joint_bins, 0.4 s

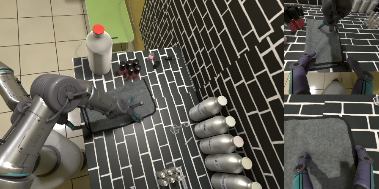R joints 98 -15 -34 89 146 -16 -3, 423 -307 813, 47 -33 -82, -59 -81 -1, 83, tips 0 -51 96, 8 49 96, -8 55 94. L joints 61 -1 86 108 16 70 -24, 268 -165 898, 52 -59 -62, -75 -66 0, 60, tips 0 36 96, 8 -35 97, -8 -35 97. Torso joints 330. Camera 192 -315 1545, 38 3 -92, 51 -84 19

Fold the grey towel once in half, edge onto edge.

127 124 123 130 118 126 120 255 128 128 128 128 128 128 128 128 128 129 132 128 130 129 126 127 132 128 120 128 128 134 128 128 133 128 128
